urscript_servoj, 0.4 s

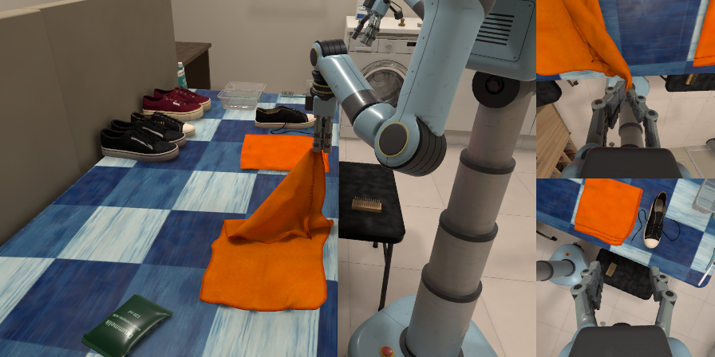R joints 47 5 74 29 -108 -61, 620 -190 1118, 18 39 -90, 94 -35 3, 75. L joints -16 27 131 29 -109 60, 265 302 961, 3 -4 -100, 65 -75 5, 3. Torso joints 603. Camera -406 968 1391, 70 -52 -49, -59 -81 1
servoj([0.8156, 0.0850, 1.2850, 0.4996, -1.8864, -1.0715]) # right
rq_move(72) # right
servoj([-0.2816, 0.4637, 2.2915, 0.5061, -1.8946, 1.0453]) # left
rq_move(249) # left
set_torso([0.603])

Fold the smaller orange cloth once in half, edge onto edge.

servoj([0.8162, 0.0860, 1.2827, 0.5013, -1.8856, -1.0723]) # right
servoj([-0.1491, 0.1193, 2.1253, 0.1969, -1.9018, 1.0450]) # left
rq_move(255) # left
